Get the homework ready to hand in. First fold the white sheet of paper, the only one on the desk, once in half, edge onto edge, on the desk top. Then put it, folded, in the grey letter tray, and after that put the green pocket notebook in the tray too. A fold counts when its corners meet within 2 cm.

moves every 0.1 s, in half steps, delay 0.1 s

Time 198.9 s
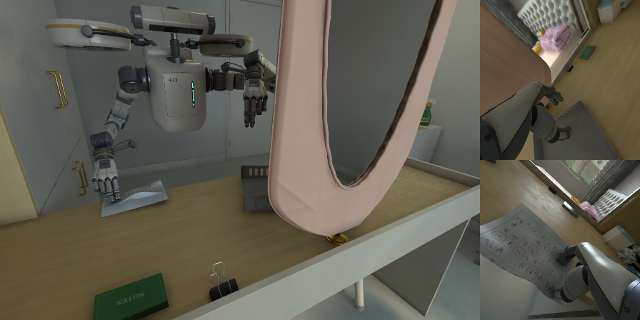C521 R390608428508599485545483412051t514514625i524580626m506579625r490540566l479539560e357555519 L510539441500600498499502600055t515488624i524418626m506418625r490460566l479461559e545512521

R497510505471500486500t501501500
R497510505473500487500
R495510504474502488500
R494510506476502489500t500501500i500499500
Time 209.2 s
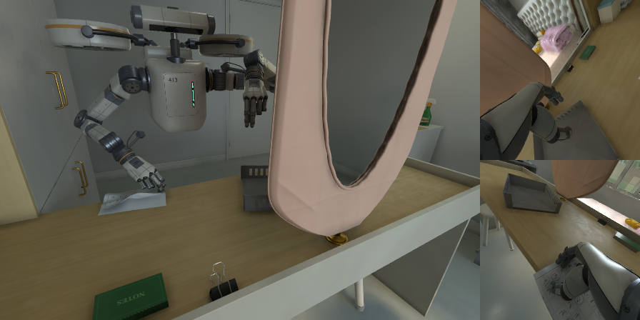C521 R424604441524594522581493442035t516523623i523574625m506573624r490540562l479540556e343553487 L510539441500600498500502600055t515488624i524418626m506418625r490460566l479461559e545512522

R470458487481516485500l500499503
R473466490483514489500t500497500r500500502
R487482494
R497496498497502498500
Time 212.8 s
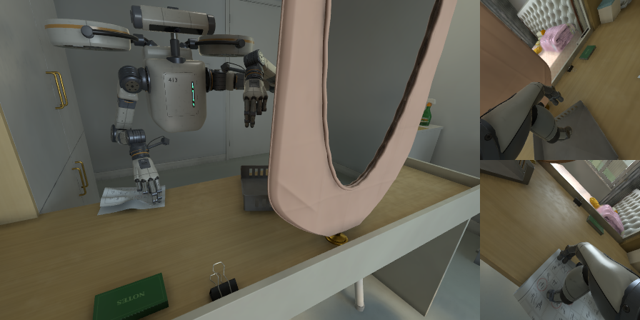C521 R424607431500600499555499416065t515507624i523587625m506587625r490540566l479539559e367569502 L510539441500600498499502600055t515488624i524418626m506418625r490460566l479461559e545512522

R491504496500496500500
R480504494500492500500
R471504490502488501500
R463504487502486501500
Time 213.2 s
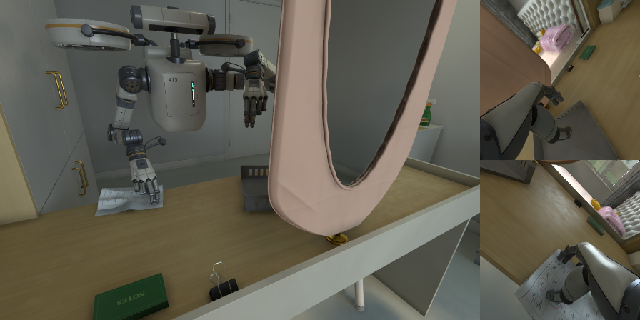C521 R421607430501600499558499419065t515506624i523587625m506587625r490540566l479539559e364568501 L510539441500600498499502600055t515488624i524418626m506418625r490460566l479461559e545512522

R459504485500484500500
R463504487500484500500
R475504491
Ri501500500
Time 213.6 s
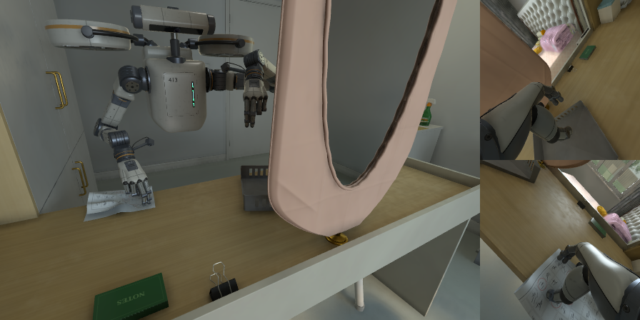C521 R414607427501600499567499426065t515507624i523587625m506587625r490540566l479539559e354563496 L510539441500600498499502600055t515488624i524418626m506418625r490460566l479461559e545512522

hold
hold
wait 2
R494502508i499501500
R489502517502500501500t499499500i499502500m499501500
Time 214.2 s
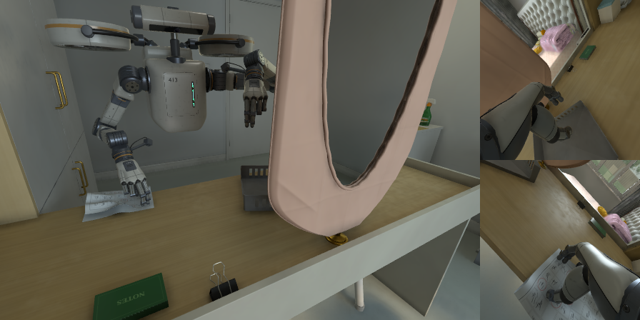C521 R414607427501600499567499426065t515506624i524587625m507587625r490540566l479539559e353562495 L510539441500600498499502600055t515488624i524418626m506418625r490460566l479461559e545512522

R487504523498500499500
R487506523495502497500
R488508521489502491500t500499500
R490510519486500486500
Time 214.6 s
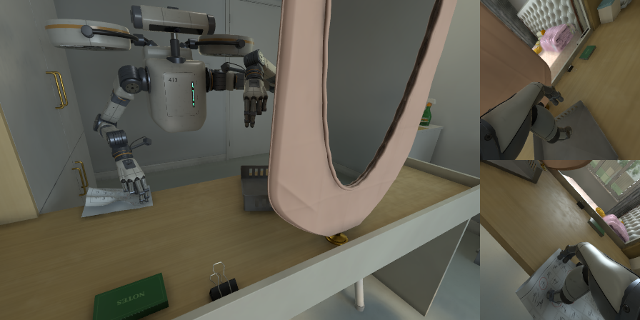C521 R411607431503600496566495425067t514506624i523588625m506589625r490540566l479539559e351559501 L510539441500600498499502600055t515488624i524418626m506418625r490460566l479461559e545512522

R491512518481500482500t501499500i501500500m501499501
R490514515481498482500i500499500m501498501
R489516512484498485500i500499500
R489518512486498486500m500498500
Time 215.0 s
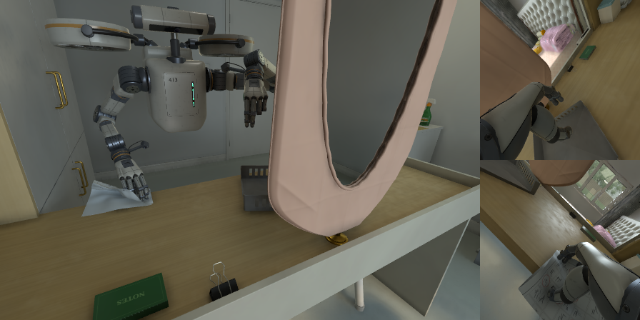C521 R410609434516597483566477428065t514508624i524588625m507588626r490540566l479539559e347551510 L510539441500600498499502600055t515488624i524418626m506418625r490460566l479461559e545512522

R491514513486498486500t502497500i500499500
R490514515487500487500
R490514515486500488500
R490514515486498486500i500499500m500499499
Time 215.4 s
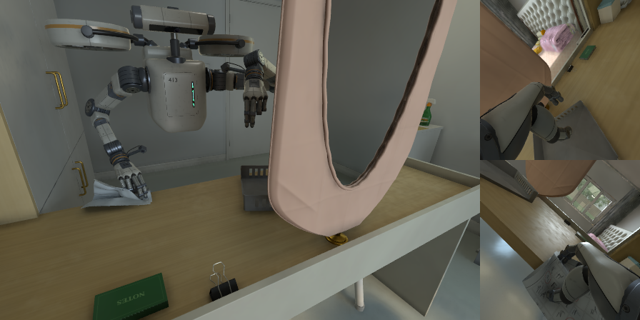C521 R408610436526593472563462432066t516506624i524588625m507587626r490540566l479539559e341543509 L510539441500600498499502600055t515488624i524418626m506418625r490460566l479461559e545512522

R491516513482496481500i500498500
R491516511478494478500
R493514507480494480500t500501500i500499500m499498500
R496512507483494482500
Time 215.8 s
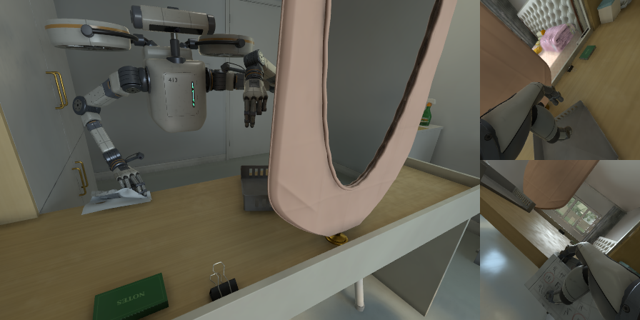C521 R407612438538584462559446440067t516505624i523587625m507587625r490540566l479539559e336539500 L510539441500600498499502600055t515488624i524418626m506418625r490460566l479461559e545512522

R498508503489494488500
R499504502t499501500
R499502502t499501500
R499502502500500500500m500499501
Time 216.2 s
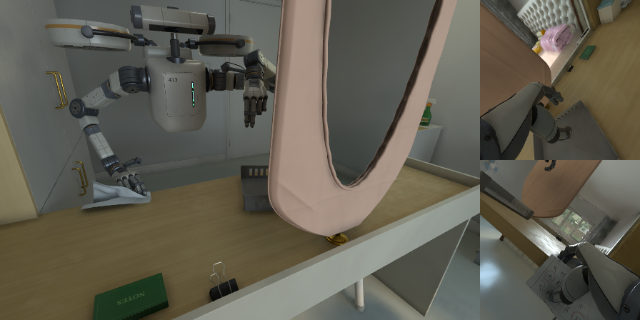C521 R407614439547577456556436447065t516506624i523587625m506586625r490540566l479539559e336541495 L510539441500600498499502600055t515488624i524418626m506418625r490460566l479461559e545512522

hold
hold
Rm501499500
hold
Rm501500500
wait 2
R502496497509504511500i501499501m500499500
R505492496520508520500i501500501m499500500
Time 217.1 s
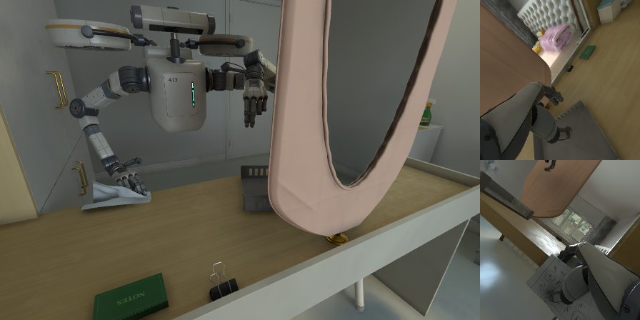C521 R407614439547577456556436448066t515506624i524587625m507587625r490540566l479539559e336541495 L510539441500600498499502600055t515488624i524418626m506418625r490460566l479461559e545512522

R506490494525508524500
R507488493525506524500t500499500
R509488489527504525500
R511488488527504525500m500500501
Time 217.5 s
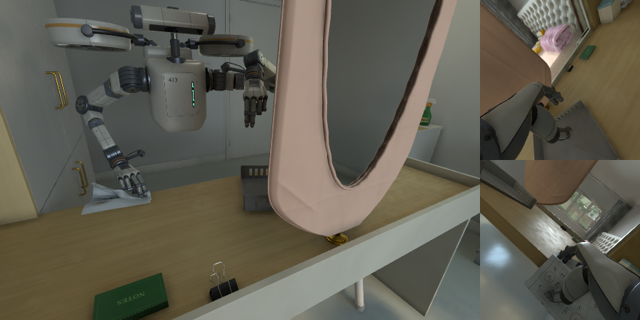C521 R407612439531589468562455435066t515506624i524588626m506587625r490540566l479539559e337539505 L510539441500600498499502600055t515488624i524418626m506418625r490460566l479461559e545512522

R510488485525502524500i499500499e571562549
R509490482525502524500i499501499m500501500e562566515
R512492479523502523500e545562482
R511494476521502519500t500501500i500501500e531554461
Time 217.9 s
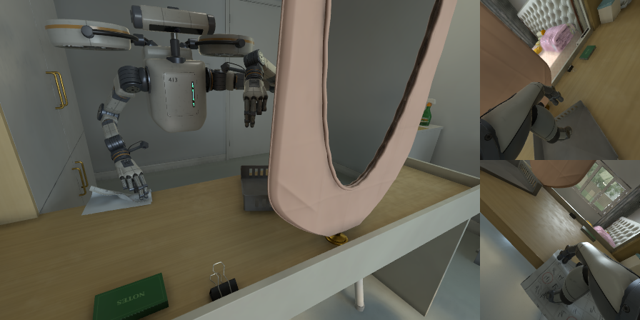C521 R409609437514598485566480428066t515505624i524587625m506587625r490540566l479539559e350551515 L510539441500600498499502600055t515488624i524418626m506418625r490460566l479461559e545512522

R512494474519500515500i500499500m500502501e521548447
R513496473514500514500
R513498473509500508500
R513500473505500503500
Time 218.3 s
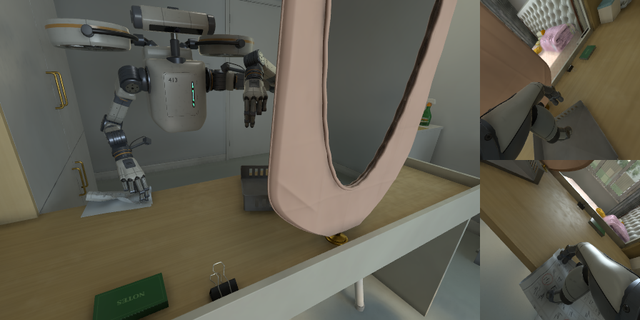C521 R411607433503600498567496426066t515506624i524588625m506586625r490540566l479539559e356562505 L510539441500600498499502600055t515488624i524418626m506418625r490460566l479461559e545512522

R510502473m501502501
R512502474
R512502479
R508504481
